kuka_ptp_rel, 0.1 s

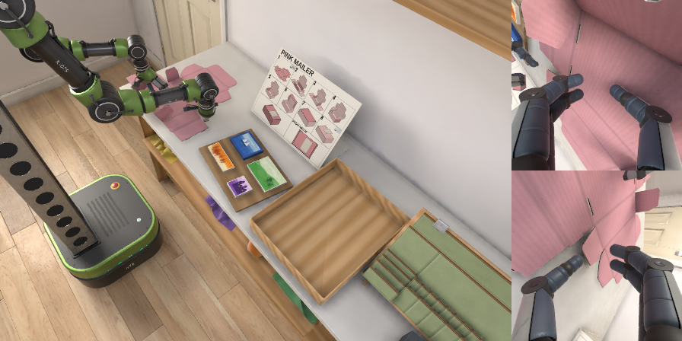R joints 10 11 74 9 -84 -83, 558 -186 67, 24 72 -65, 21 62 76, 35, tips 0 -27 145, 12 26 146, -12 25 147. L joints -21 3 81 1 -83 -50, 478 -12 34, 21 -62 -75, -24 72 -66, 35, tips 0 26 145, 12 -26 146, -12 -25 147. Torso joints 731. Base. Camera 9 -1153 1089, 40 45 -80, 77 -63 4

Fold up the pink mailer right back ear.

R: PTP_REL {A1 -0.13, A2 1.82, A3 -3.83, A4 0.30, A5 1.79, A6 -1.81}
R: GRIP(35.4)
L: GRIP(64.3)
